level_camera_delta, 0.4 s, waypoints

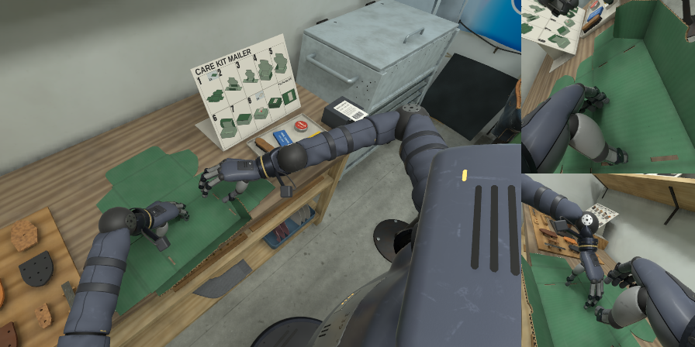R -89 614 420, -51 85 -15, -85 -52 -1, 44, tips 16 23 125, 21 80 126, 4 85 125, -12 89 122, -27 90 109. L -223 741 384, 0 100 2, -49 2 -87, 84, tips 15 3 124, 21 -96 125, 4 -96 125, -12 -96 122, -28 -97 106. Base. Camera 1578, 3 78 63, 100 -4 0

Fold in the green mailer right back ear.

R497493512505498482518t499485499i500505499m500500500r500498500l500496500 L498521498500501499485t493480501i500501500m501508501r500500500l500500500 B500500500
